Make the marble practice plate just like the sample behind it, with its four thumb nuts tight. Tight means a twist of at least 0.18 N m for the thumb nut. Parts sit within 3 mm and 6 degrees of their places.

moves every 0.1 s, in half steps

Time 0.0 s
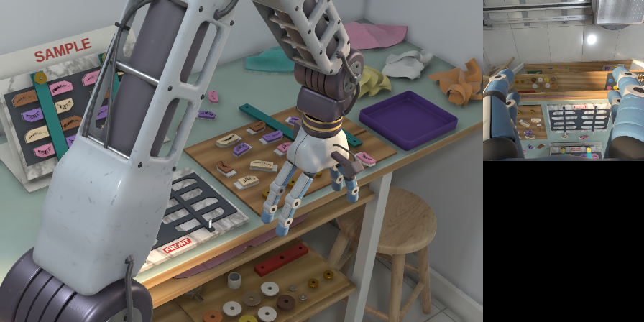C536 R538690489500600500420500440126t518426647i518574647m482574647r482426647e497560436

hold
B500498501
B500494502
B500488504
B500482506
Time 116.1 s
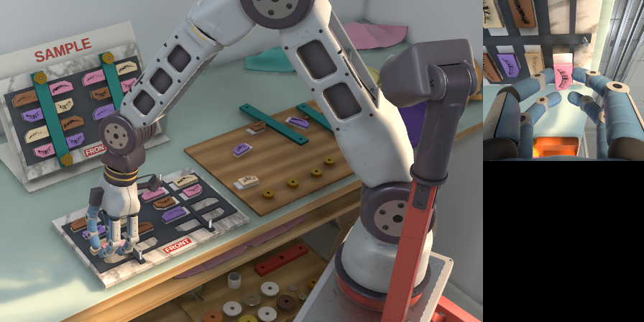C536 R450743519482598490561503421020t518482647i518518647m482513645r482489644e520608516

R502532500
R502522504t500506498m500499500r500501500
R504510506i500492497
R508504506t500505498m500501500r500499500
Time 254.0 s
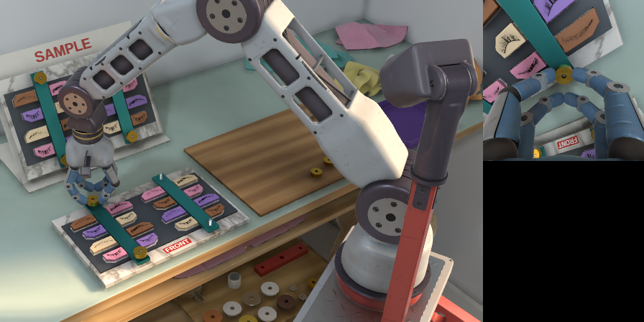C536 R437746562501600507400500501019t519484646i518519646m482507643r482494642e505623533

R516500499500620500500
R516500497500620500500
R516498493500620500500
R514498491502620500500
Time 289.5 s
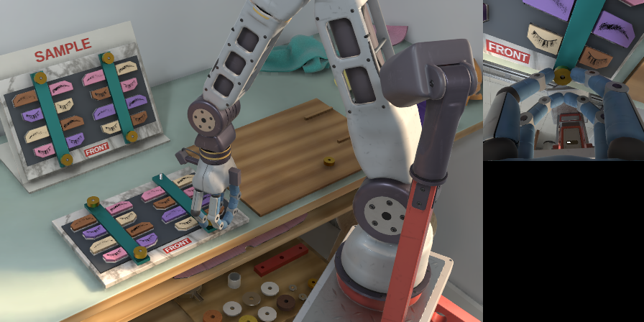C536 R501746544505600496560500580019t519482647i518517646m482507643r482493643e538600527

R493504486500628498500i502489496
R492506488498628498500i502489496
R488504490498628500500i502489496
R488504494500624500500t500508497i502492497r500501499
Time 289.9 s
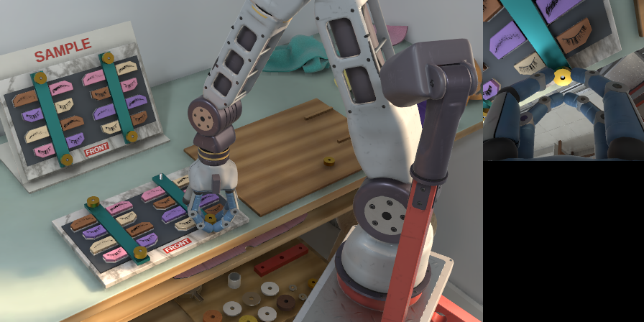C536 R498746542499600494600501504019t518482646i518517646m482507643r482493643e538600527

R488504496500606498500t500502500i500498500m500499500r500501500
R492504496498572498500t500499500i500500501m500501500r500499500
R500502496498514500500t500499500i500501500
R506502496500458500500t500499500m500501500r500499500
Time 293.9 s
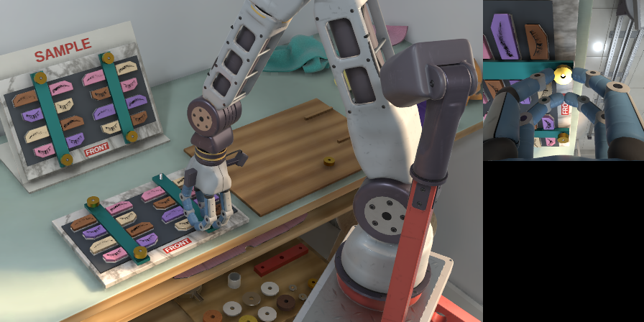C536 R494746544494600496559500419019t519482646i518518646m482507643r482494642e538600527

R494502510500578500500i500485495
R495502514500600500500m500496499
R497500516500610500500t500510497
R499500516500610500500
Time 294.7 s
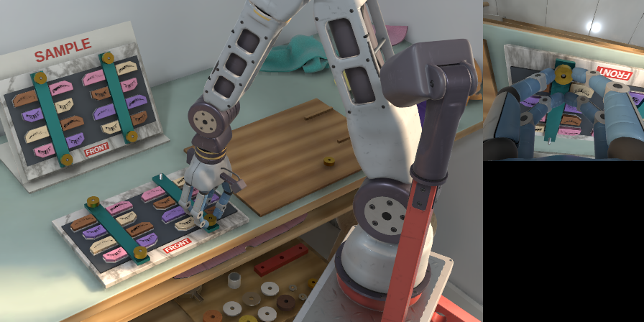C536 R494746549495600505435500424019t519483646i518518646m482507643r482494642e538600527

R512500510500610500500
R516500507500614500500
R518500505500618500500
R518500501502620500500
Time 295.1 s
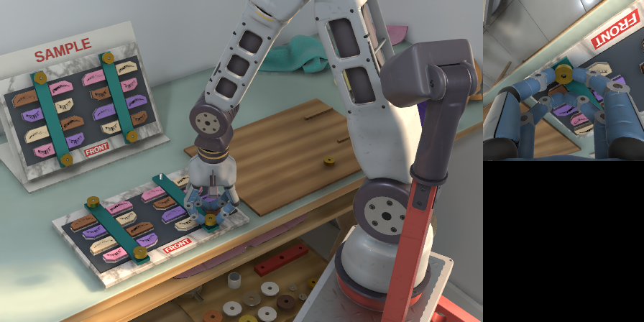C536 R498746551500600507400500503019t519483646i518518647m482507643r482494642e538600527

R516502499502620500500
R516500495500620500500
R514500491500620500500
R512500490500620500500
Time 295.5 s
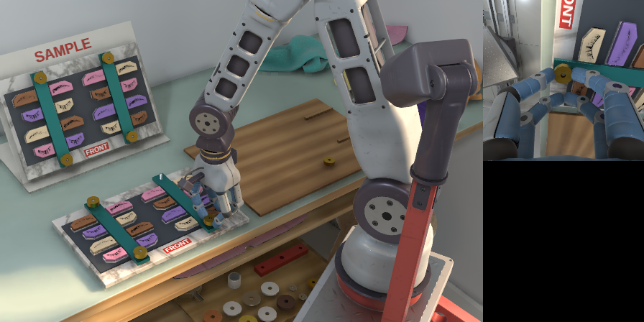C536 R501746549506600505435500576019t519483646i518518646m482507643r482494642e538600526

R510500488500620500500
R505500486500622500500
R503502484500622500500
R499502484500620500500
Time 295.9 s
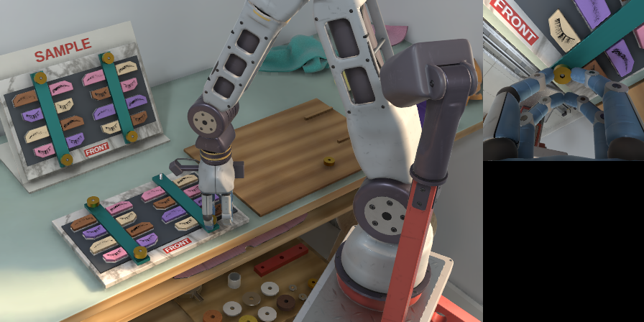C536 R502746546507600499513500599019t519482647i518517646m482507643r482494642e537600527

R497502484500620502500
R493502486500620500500
R492500488500620500500
R488502490500620500500
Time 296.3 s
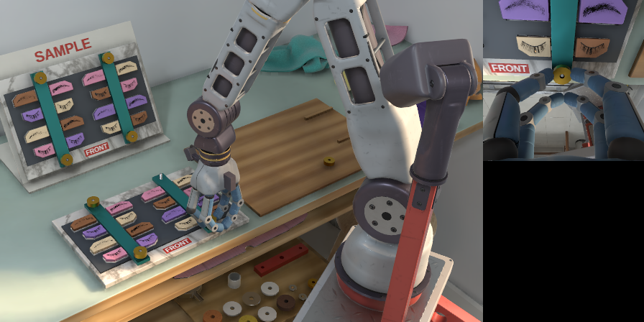C536 R500746543504600495582500558019t518481647i518516646m482507643r482494642e538600527

R484502493500622500500
R482502497500622500500
R484500499500614500500t500508497i500492497m500498499r500502499
R486500503500594502500t500502500i500498500m500499500r500501500
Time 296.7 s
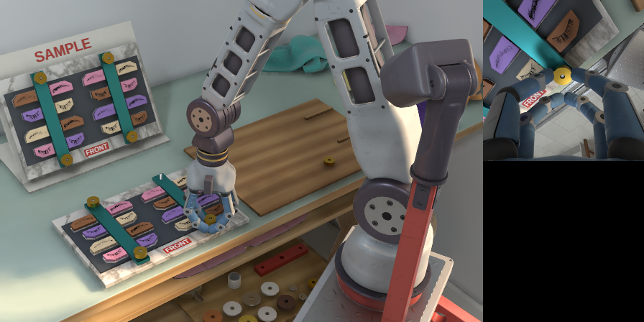C536 R497746542499600493598500481020t518481647i518517646m482507643r482494642e537600527

R490502504500562502500t500499500i500499500m500501500r500499500
R498502502500508500500i500500499
R506502500500456500500t500499500m500501500r500499500
R512500498500414500500t500499500i500500499m500501500r500499500
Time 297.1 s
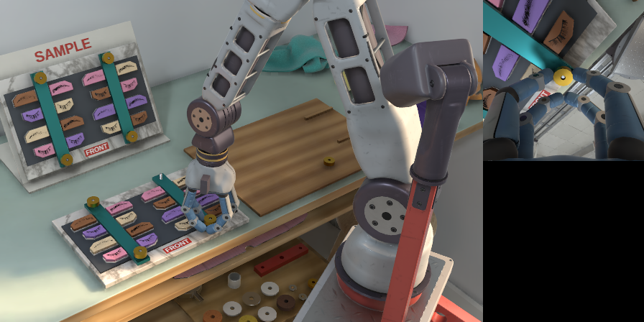C536 R497746542499600494599500484023t518480647i518519646m482508643r482492643e537600527

R516498499500390500500t500496500i500503500m500504500r500496500
R516500501500382500500t500496500i500505501m500510502r500490502
R514500507500380500500m500511503r500488503
R514500509500380498500t500500499i500502500m500510503r500490503
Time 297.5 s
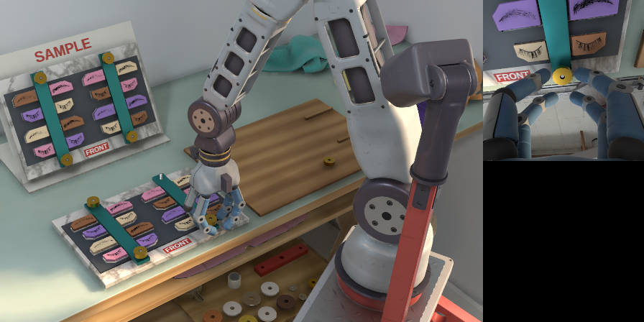C536 R500746543504600495579500562031t518476647i518523647m482518645r482483645e538600527

R513500514500380498500t500501500r500494502
R509500516500382500500m500504501r500496501
R505500518500382500500
R501498516500380500500
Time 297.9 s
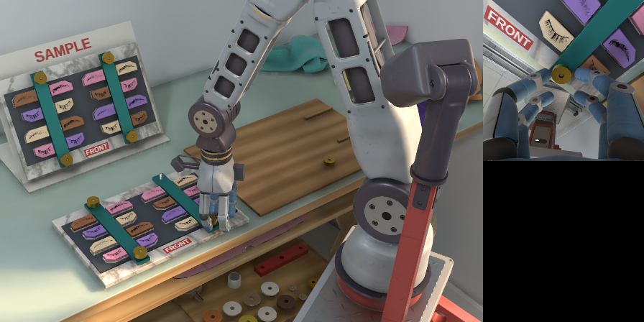C536 R502746546507600500508500600030t518477647i518523646m482522647r482478646e538600527

R497500516500380500500
R497500514500380500500
R494502512500382500500
R490500508500382500500
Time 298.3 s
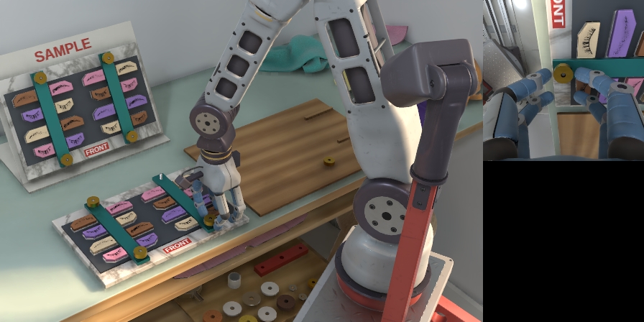C536 R501746549505600505431500573030t518477647i518523646m482523647r482477646e538600527

R488500508500380500500
R486498507500380500500
R484500503500380500500
R482500499502382500500
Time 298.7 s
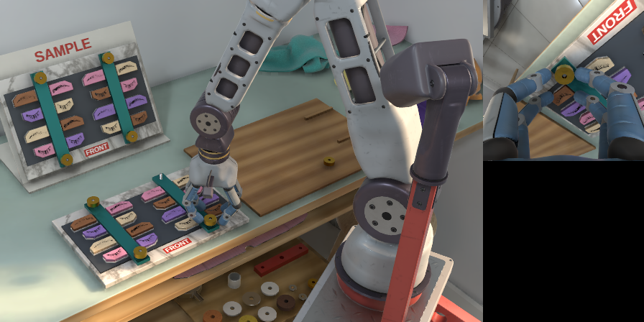C536 R498746550500600507400500498030t518477647i518523646m482523647r482477646e538600527

R484502495502382500500
R486500493500386500500
R486502491500388498500
R488500490500390500500
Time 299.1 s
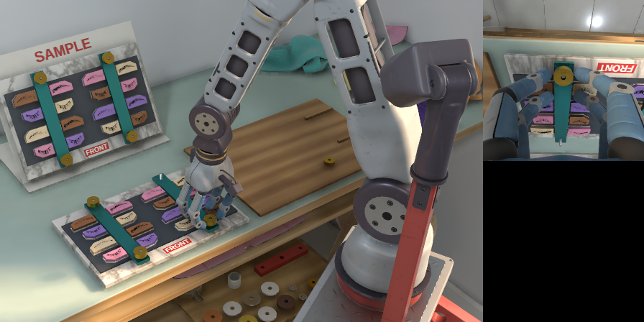C536 R494746549495600505432501427030t518477647i518523646m482523647r482477646e538600526

R490500488500392500500
R494498488500392500500
R495500486500390500500
R499500486500390500500
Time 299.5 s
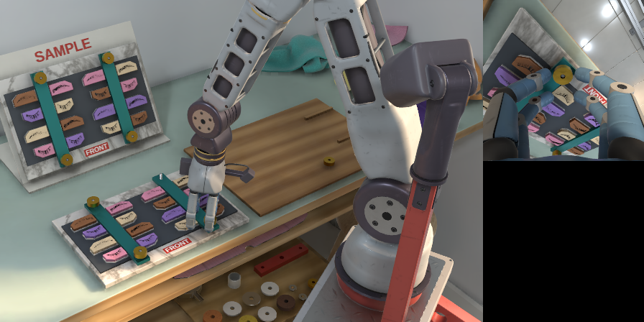C536 R493746546493600500500500400030t518477647i518523646m482523647r482477646e537600527

R503500484500388500500
R503498486500396500500t500504500i500497500m500496500r500503500
R506498490500414500500t500506500i500495500m500495500r500504500
R504500494500442500500t500506499m500495499r500504500
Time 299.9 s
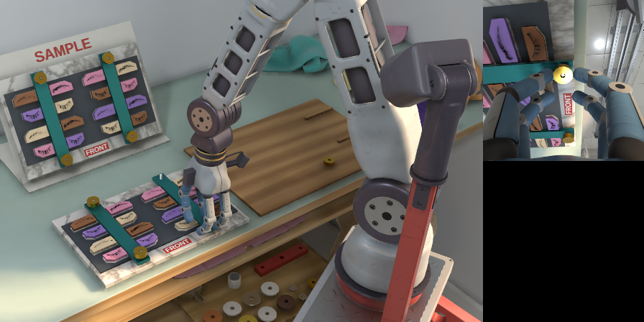C536 R494746543494600496562501421023t518481647i518520646m482519647r482480646e538600526

R502500498500472500500t500505499i500495500m500495499r500504500
Rt500501499i500499500m500496500r500504500
R500500500t500504499i500495499m500496499r500504499
R500502500500500500500t500508497i500489496m500492497r500508497
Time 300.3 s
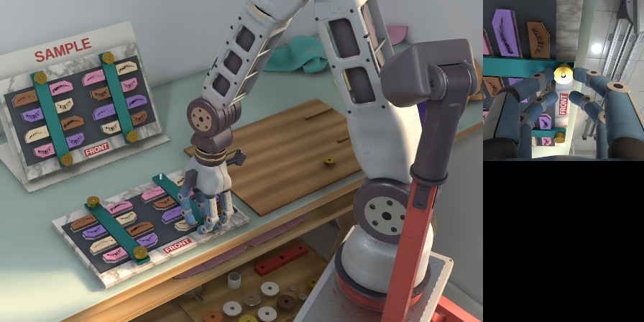C536 R494746543494600496567501426021t518482647i518519647m482515646r482484646e538600527

Rt500512496i500484494m500488495r500512495
R500500500500504500500t500511496
R498500502500526500500t500511496i500484494m500493497
R498500506500552500500m500496499
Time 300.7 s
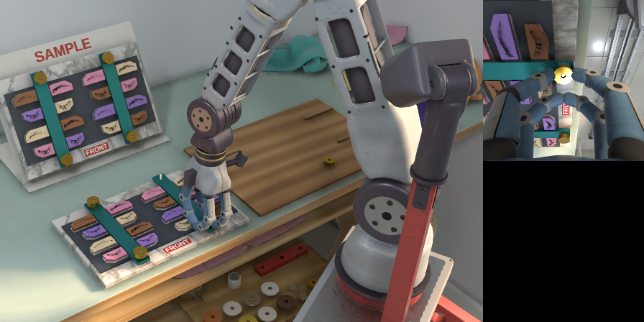C536 R494746544494600496558501419019t518483646i518518646m482506642r482493642e538600527

R496500510500580500500
R496498512500600500500
R498500512500610500500
R501498514500610500500
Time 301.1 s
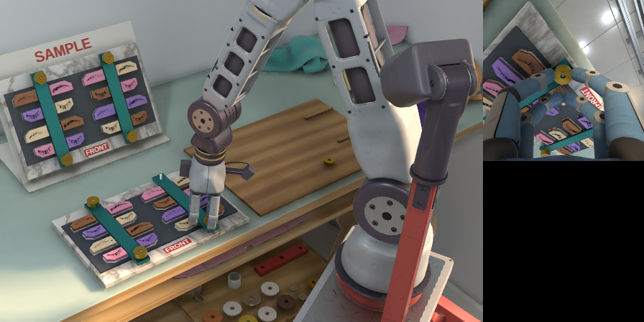C536 R493746546493600501494501400019t518482647i518517646m482506643r482493642e538600526

R503498514500610500500
R507500514500610500500
R508500512500610500500
R512500512500610500500
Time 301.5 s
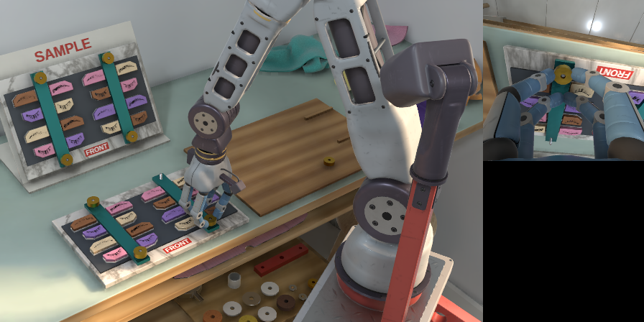C536 R494746549495600506427501432019t518483647i518517646m482506643r482493642e538600526

R514500509500610500500
R516500507500614500500
R516500505500618500500
R518498501500620500500
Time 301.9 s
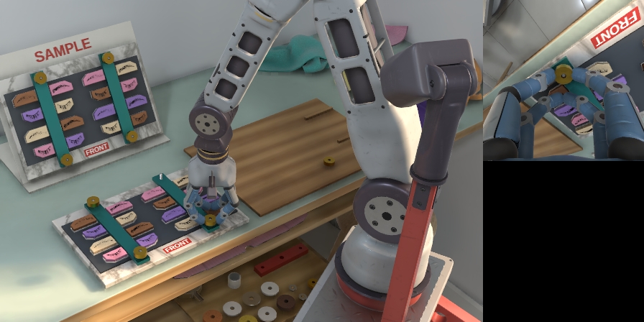C536 R497746551500600507400500495019t518483646i518518646m482506643r482493642e537600527

R518498497500620500500
R518500495500620500500
R516500491500620500500
R514500487500620500500
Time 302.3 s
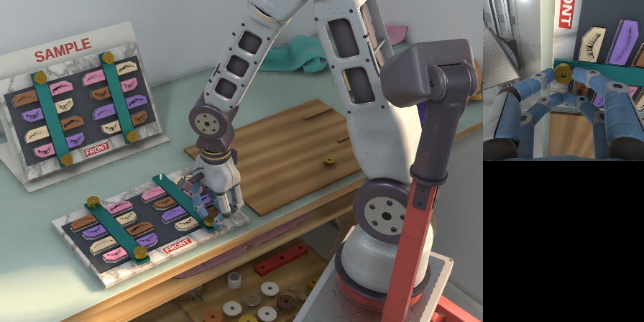C536 R501746549506600505437500577019t518483646i518518646m482506643r482493642e537600527

R509500486500620500500
R507500486500620500500
R505498486500620500500
R501500484500620500500
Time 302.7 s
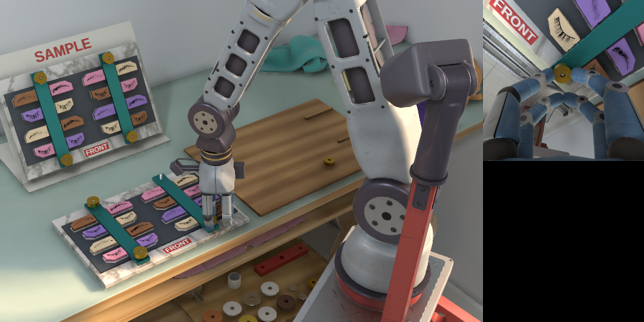C536 R502746546507600499514500599019t518482647i518517646m482506643r482493642e537600527

R497500484500620500500
R491500486500620500500
R490500488500622500500
R486500493500622500500i500487495
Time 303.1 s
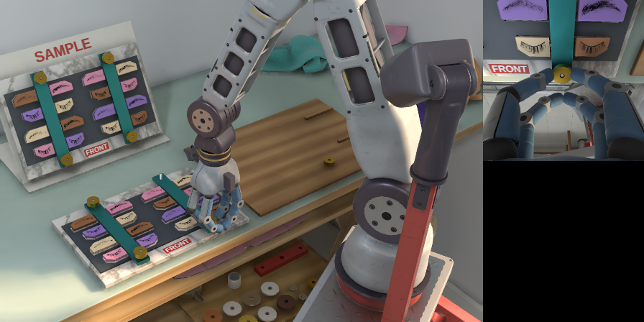C536 R500746543504600494583500556019t518481647i518516646m482506643r482493642e537600527

R486500495502620500500
R484500499502620500500
R486500501500612502500t500508497i500492497m500498499r500502499
R488500502500594502500t500501500i500499500m500499500r500501500
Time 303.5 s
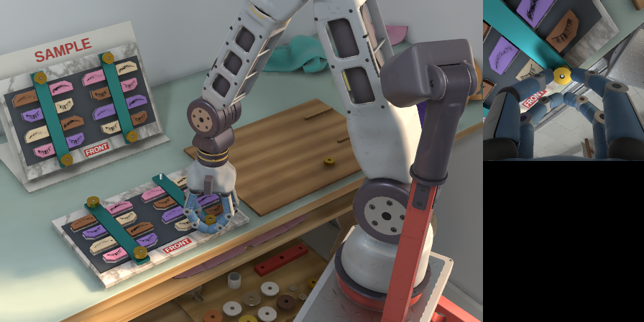C536 R497746542498600493598500480019t518481647i518517646m482506643r482493643e537600527

R494500504500558500500t500499500i500501500m500501500r500499500
R502500502500502500500
R508500500500450500500t501500500i500501500m500501500r500499500
R514500497500410500500t501500500i500501500m500502500r500499500
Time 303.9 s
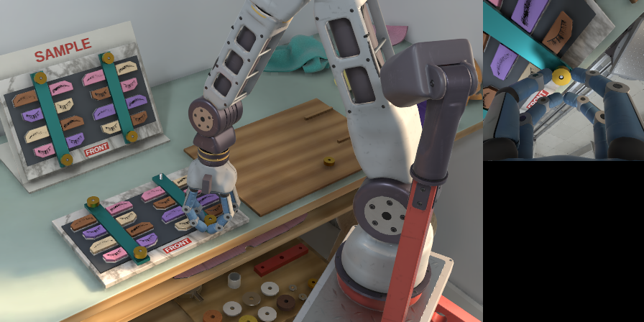C536 R497746542499600493599500486023t518479647i518518646m482507643r482491643e538600527

R516502501500390500500t500497499i500504500m500504500r500496500
R518500503500382500500t500496499i500505500m500511502r500491502
R516500507500382500500t500497499m500512503r500489503
R512498508500380500500t500499500m500510503r500491503
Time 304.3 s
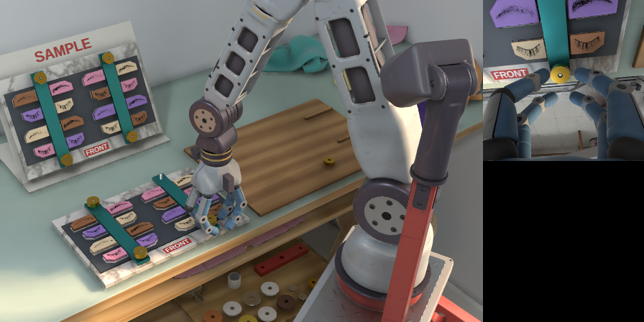C536 R501746543504600494578500563032t518475647i518522646m482518645r482482645e538600527

R508500512500380500500t500502500m500506502r500494502
R507498514500380500500m500504501
R505500516500382500500
R501500516500382500500r500499500
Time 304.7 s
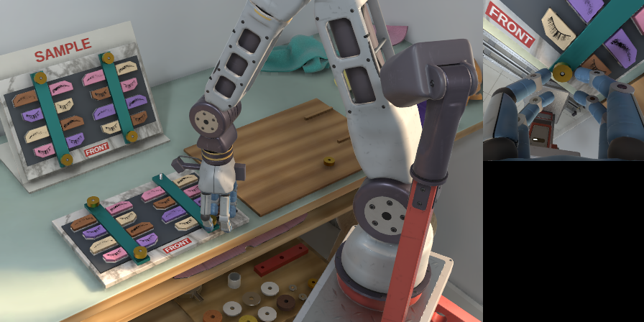C536 R502746546507600499516500599030t518477647i518523646m482522647r482478646e538600527

R497500518500380500500r500499500
R493500518500380500500
R491500516500382500500
R488502512502382500500
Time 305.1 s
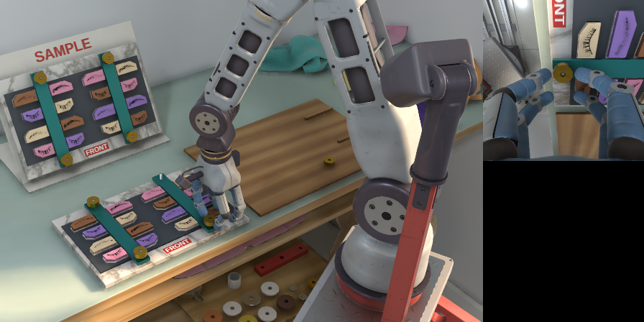C536 R501746550505600505430500571030t518477647i518523646m482523647r482477646e538600527

R488502510502380500500
R486502507500380500500
R484500505500382500500
R482500501500384500500
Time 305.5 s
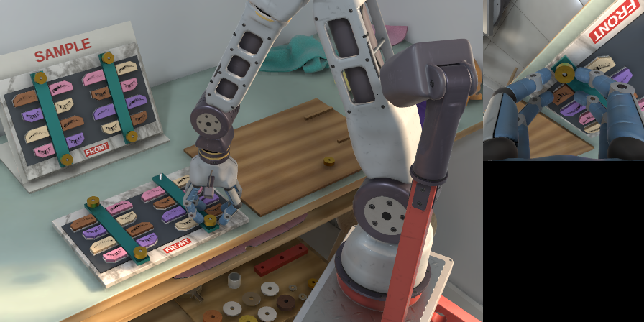C536 R498746551500600507400500496030t518477647i518523646m482523647r482477646e537600527

R484500497500386500500
R486500493500388498500
R488498488500390500500
R487498486500392500500
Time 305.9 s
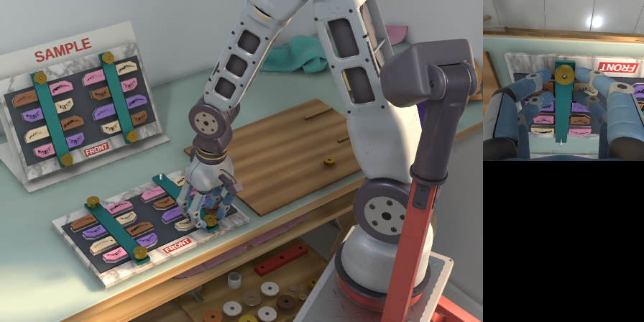C536 R495746549495600505431500427030t518477647i518523646m482523647r482477646e537600527

R491498486500392500500
R493500486500390500500
R495500486500390500500
R499502486500390500500
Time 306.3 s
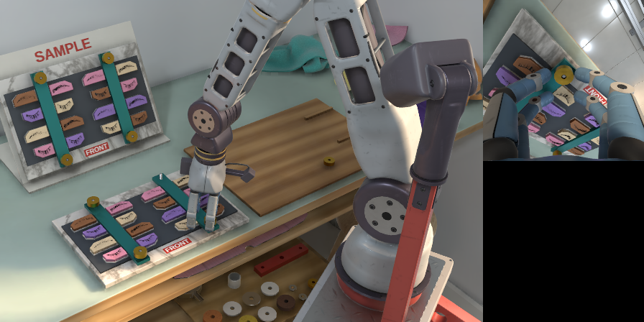C536 R493746546493600500500501400030t518477647i518523646m482523647r482477646e538600527

R501500486500388500500
R506500488500396500500t500503500i500497500m500496500r500503500
R508498490500414500500t500505500i500496500m500495500r500505500
R508500494500442500500t500505500i500496500m500495500
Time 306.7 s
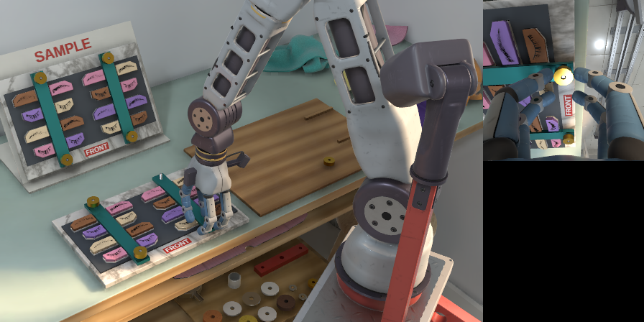C536 R494746544494600496562500421024t518480647i518520646m482519647r482481646e538600527

R504500498500472500500t500505500i500496500m500495500r500505500
R500500500t501500500i500495500
Rt500503499i500495499m500496499r500504499
R500500500500500500500t500507497i500491496m500492496r500507497
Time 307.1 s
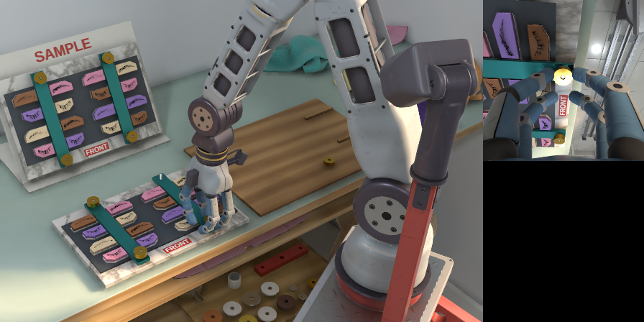C536 R495746544495600496567500426021t519482647i518519647m482514646r482485646e538600527

R498500500500504500500t500510496i500487495m500489495r500511495
R496500502500526500500i500487495
R494500506500552500500t500510497i500486495m500494498r500506498
R492502510500580500500
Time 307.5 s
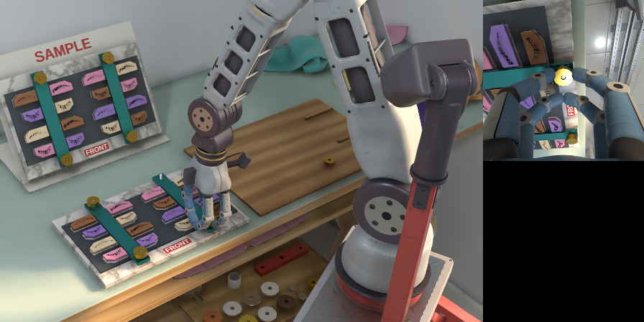C536 R494746545494600497548500412019t519483646i518518646m482506643r482493643e538600527

R493502514500600500500t500510497i500485495m500496499r500504499
R495500514500610500500
R499500514500610500500
R501500516500610500500i500484494m500496498
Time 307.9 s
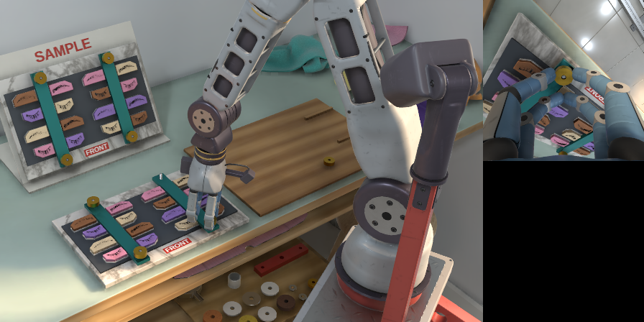C536 R494746547494600502475500403019t519484646i518519646m482506643r482493643e537600527

R503500516500610500500
R505500516502610502500
R507500514502608502500
R508500512502610500500
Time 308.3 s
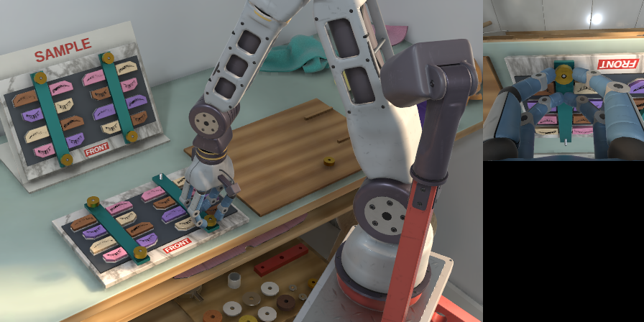C536 R495746550496600506415500447019t519484646i518519646m482506643r482493643e537600527

R510500508500612500500
R512500506500614500500
R514498503500616502500
R516498499502618500500
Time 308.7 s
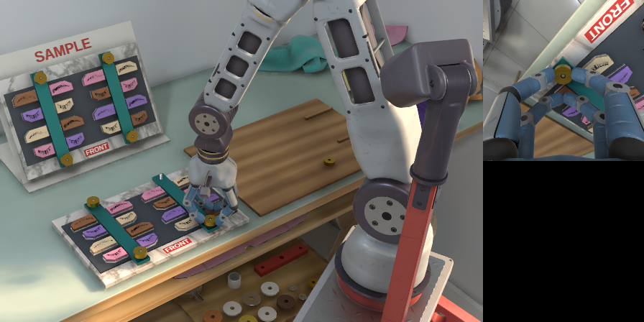C536 R498746550502600507403500523019t519483647i518518646m482506643r482493643e537600527

R516500497502620500500
R514500493500622500500
R514500491500622500500t499511496i501486495
R512500488500620500500
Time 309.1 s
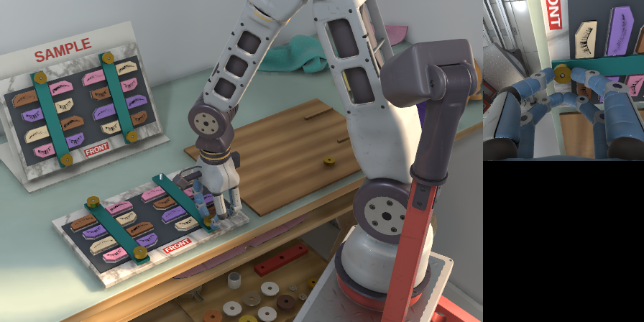C536 R501746548507600503452500588019t519482647i518517646m482506643r482493643e537600527

R507500486500620500500i501487495
R503500486500620500500i501487495
R499500486500620500500i501487495
R497500486500620500500i501487495
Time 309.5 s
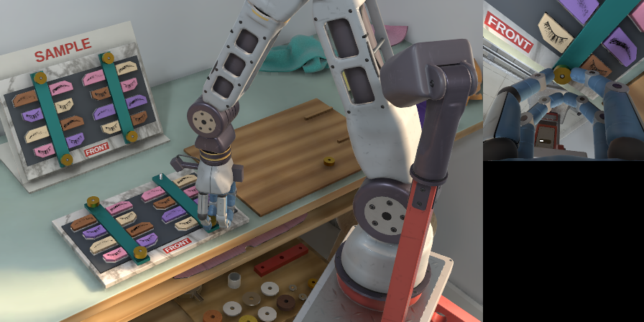C536 R501746545507600498532500595019t518482647i518517646m482506643r482493643e537600527

R493500486500622500500t500512495i501487495
R492500488500622500500i501488495
R488500490500620500500i501488495
R486500493500620500500i501488495
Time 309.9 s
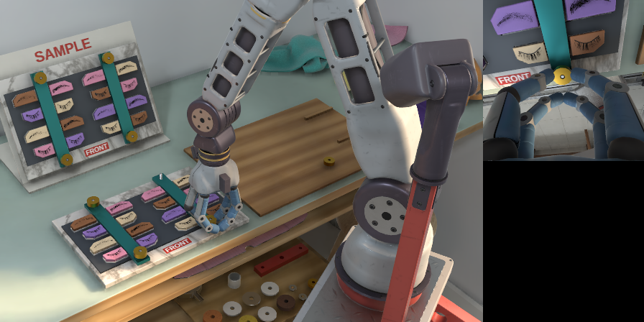C536 R499746543503600493592500539019t518482647i518517646m482506643r482493643e537600527

R484502497500620500500i501488495
R486502499500614500500t500508497i501491497m500497499r500503499
R488502500500596500500t500501500i500498500m500499500r500501500
R492502502500562500500t500499500i500499500m500501500r500499500
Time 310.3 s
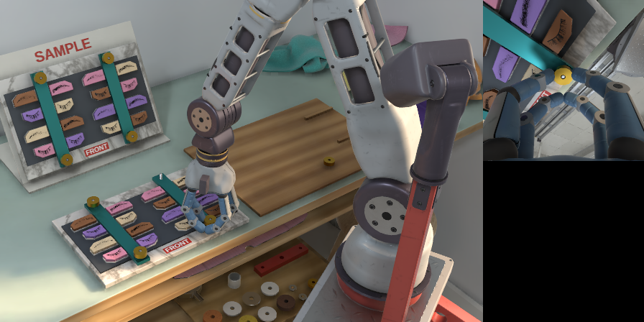C536 R496747542498600493595500468020t518482647i518518646m482506643r482493643e537600527

R500502502500508500500t500499500i500500499
R506502500500454500500t500499500i500501500m500501500r500499500
R514500497500412500500t500499500m500501500r500499500
R516500497500390500500t500496500i500503500m500504500r500496500
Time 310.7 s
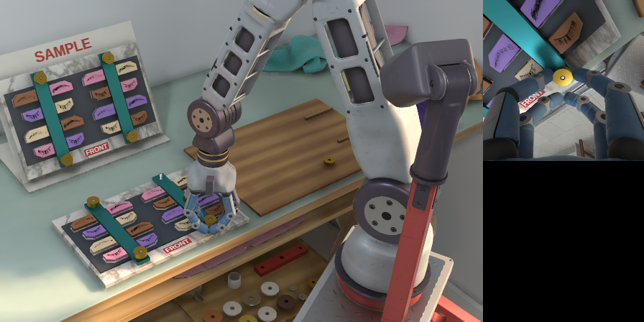C536 R498747542500600493600500504024t518479647i518520646m482508643r482491643e537600527

R518500501500382500500t501494500i500505500m500510502r500490502
R516502505500382500500i500504500m500512502r500489502
R512500510500382500500t501499500i500501501m500510503r500491503
R510500512500380498500t500502500m500507502r500494502
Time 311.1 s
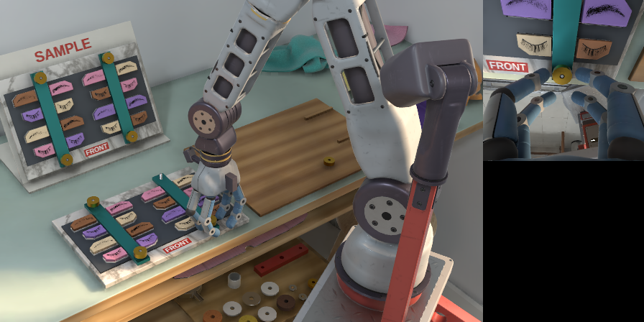C536 R501747544505600495565500576032t519475647i518523647m482520646r482480646e537600527

R509498516500380498500i500499500
R507498516500380500500
R503500516500380500500r500499500
R499500516500380500500m500501500r500499500
